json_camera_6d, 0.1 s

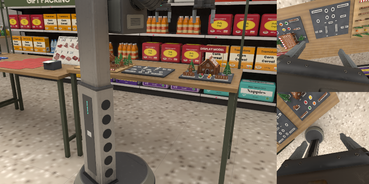R 375 -414 1407, 0 95 30, 66 23 -71, 110. L 184 -536 1813, 0 95 30, -66 -23 71, 110. Base. Camera 1285, 0 -95 -31
{"right": {"position": [0.375, -0.414, 1.407], "rotation": [0.747, -0.203, 0.632, 0.664, 0.226, -0.713], "gripper": 0.110}, "left": {"position": [0.184, -0.536, 1.813], "rotation": [-0.747, 0.204, -0.633, -0.665, -0.225, 0.712], "gripper": 0.110}, "base": [0.000, 0.000, 0.000]}

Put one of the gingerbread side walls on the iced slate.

{"right": {"position": [0.376, -0.413, 1.405], "rotation": [0.748, -0.204, 0.632, 0.664, 0.227, -0.712], "gripper": 0.110}, "left": {"position": [0.184, -0.536, 1.812], "rotation": [-0.747, 0.205, -0.633, -0.665, -0.227, 0.712], "gripper": 0.110}, "base": [0.000, 0.000, 0.073]}
